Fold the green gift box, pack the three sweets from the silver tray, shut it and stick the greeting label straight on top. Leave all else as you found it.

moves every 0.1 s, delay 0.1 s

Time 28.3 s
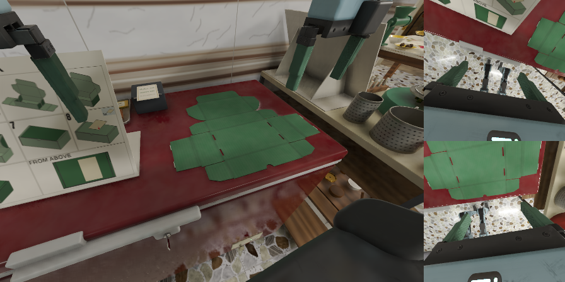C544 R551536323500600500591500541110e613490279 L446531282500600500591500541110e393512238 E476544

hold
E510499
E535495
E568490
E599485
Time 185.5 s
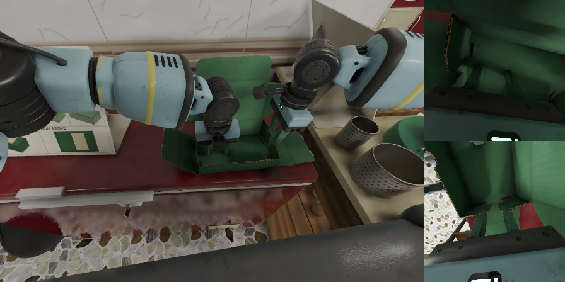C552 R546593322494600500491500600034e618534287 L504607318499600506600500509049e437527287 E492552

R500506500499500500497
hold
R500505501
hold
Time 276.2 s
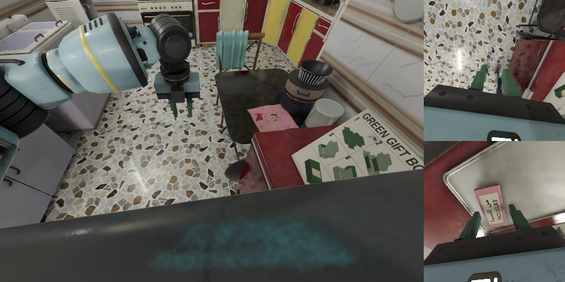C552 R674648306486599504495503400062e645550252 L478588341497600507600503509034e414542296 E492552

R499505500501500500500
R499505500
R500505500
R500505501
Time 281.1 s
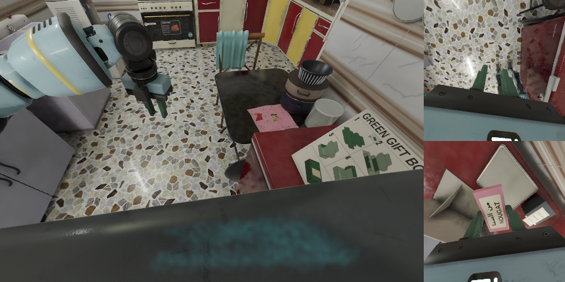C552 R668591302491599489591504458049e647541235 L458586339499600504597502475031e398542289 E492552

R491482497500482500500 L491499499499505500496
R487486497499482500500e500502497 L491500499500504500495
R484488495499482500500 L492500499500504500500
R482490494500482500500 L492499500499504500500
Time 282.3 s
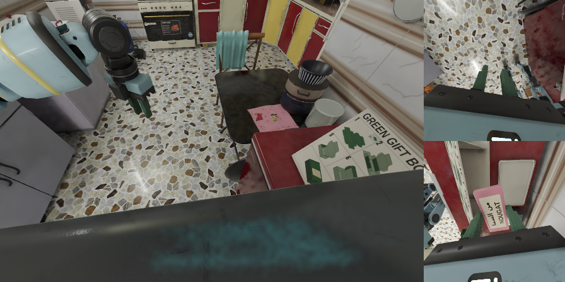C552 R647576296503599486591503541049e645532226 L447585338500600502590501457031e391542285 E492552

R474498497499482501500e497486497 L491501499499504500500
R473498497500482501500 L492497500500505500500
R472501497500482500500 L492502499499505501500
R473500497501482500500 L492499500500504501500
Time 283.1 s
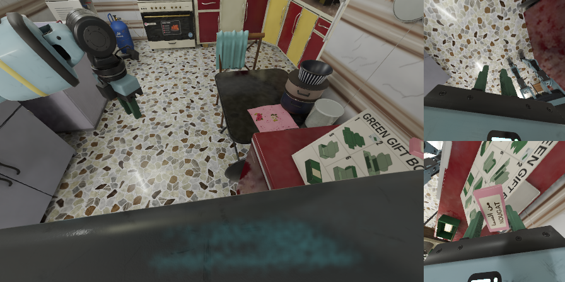C552 R623575292510599490556503583049e645529226 L440585337499600501584501445029e387543282 E492552

R474501498499483500500 L492499500500504500500
R477501498499485500500 L493499500500503500500
R483501498500489500500 L495500500500502500500
R489501499500493500500 L496500499500502500500
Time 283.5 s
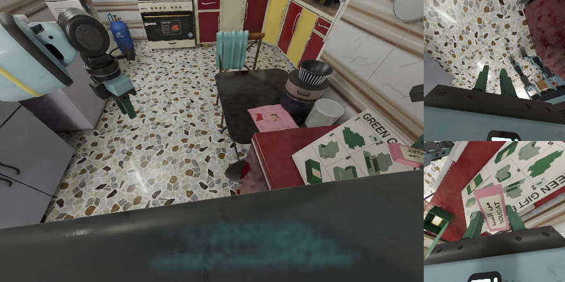C552 R612576291513599492534503594049e646531230 L437585337500600501581501441025e386543281 E492552

R494501499500496501500
L500500500500500500503
hold
L500500500500500500496
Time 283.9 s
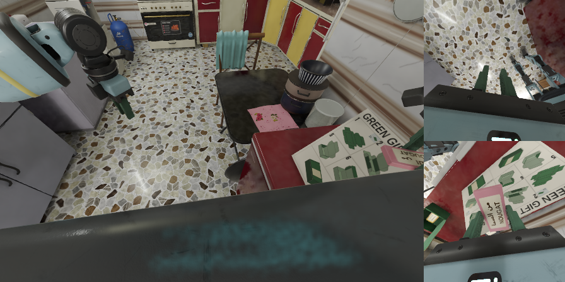C552 R610576291512599493529503596049e646531231 L436585337500600501580501440028e385543281 E492552

hold
hold
hold
B500500495
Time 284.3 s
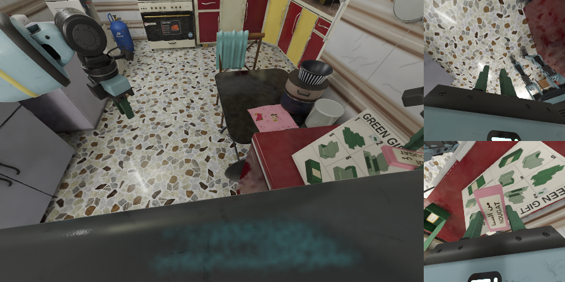C552 R610576291512599493529503596049e646531231 L436585337500600501580501440024e385543280 E492552

B500500488
B500500478
B500500470
B500500461
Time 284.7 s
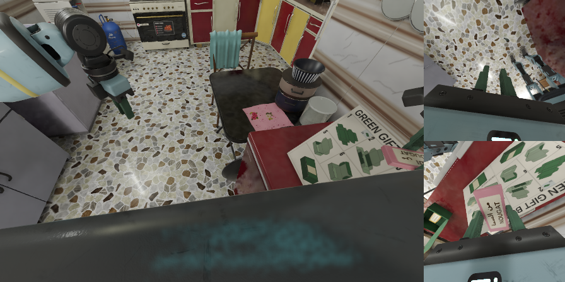C552 R610576291512599493530503595049e646531231 L436585337500600501580501440024e385543280 E492552

B500500454
B500500447
B500500440
B500500434
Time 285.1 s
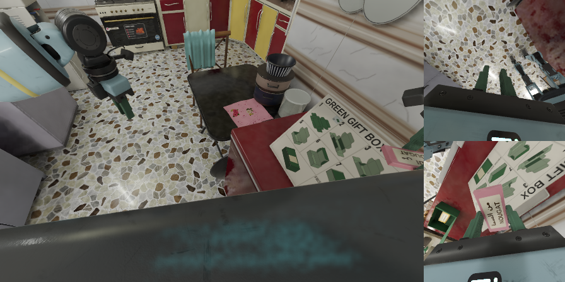C552 R610576291512599493529503595049e646531231 L436585337500600501580501440024e385543280 E492552

B500500429
B500500425
B500500422
B500500420
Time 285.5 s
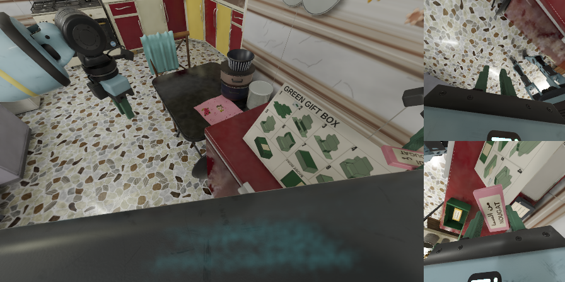C552 R610576291512599493529503596049e646531231 L436585337500600501580500440024e385543280 E492552

B500500419
B500500419
B500500421
B500500422
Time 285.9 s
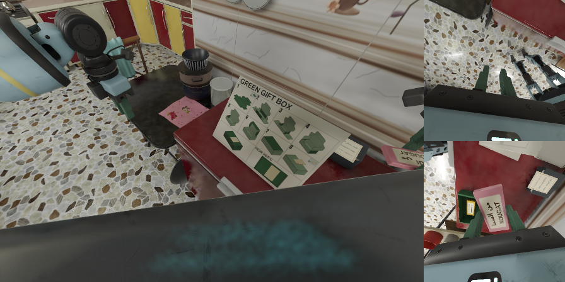C552 R610576291512599493529503596049e646531231 L436585337500600500580500440024e385543281 E492552

B500500425
B500500429
B500500434
B500500439
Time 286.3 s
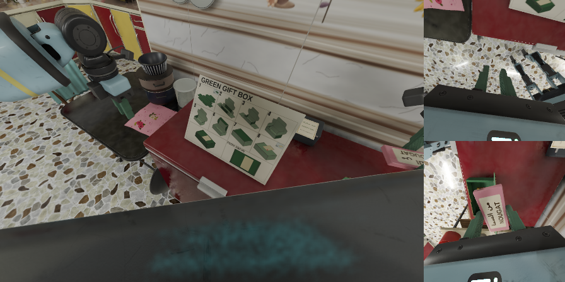C552 R610576291512599493529503596049e645531231 L436585337500600500580501440024e385543281 E492552

B500500445
B500500452
B500500460
B500500468
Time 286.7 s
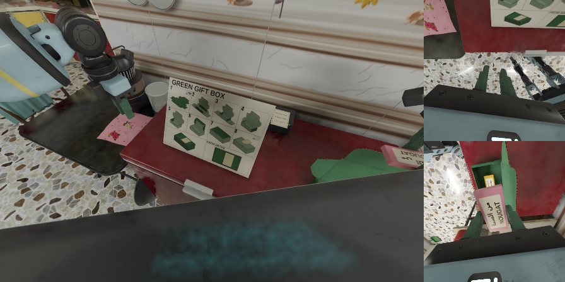C552 R610576291512599493529503596049e645531231 L436585337500600501580501440024e385543281 E492552

B500500477
B500500485
hold
hold
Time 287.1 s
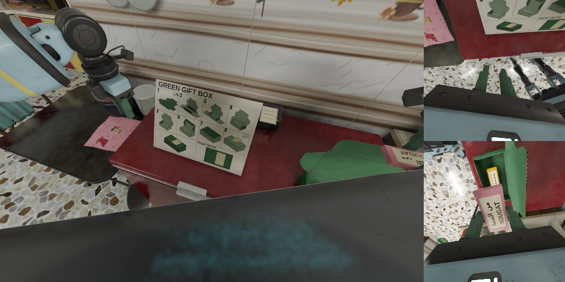C552 R610576291512599493529503596049e646531231 L436585337500600501580501440024e385543281 E492552

hold
R500509500 B500500499
R500520499
R501532499
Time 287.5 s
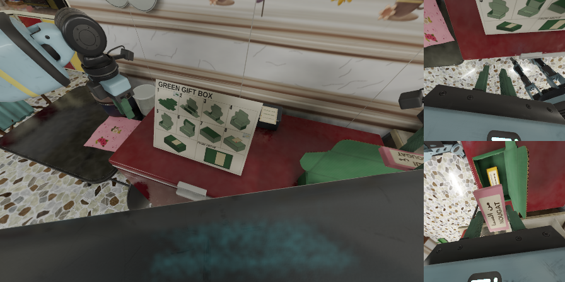C552 R610581291512599492530504595049e645531230 L436585337500600501580501440024e385543280 E492552

R502540499500499500500
R502543499
R502542499
R500543499
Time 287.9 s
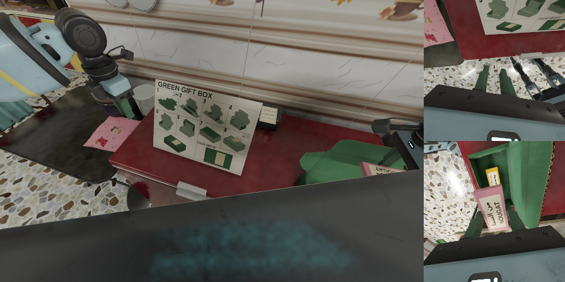C552 R611599290512599492529504596049e645530231 L436585337500600501580501440024e385543280 E492552

R499543500
R500543500
R501543500
R501543500
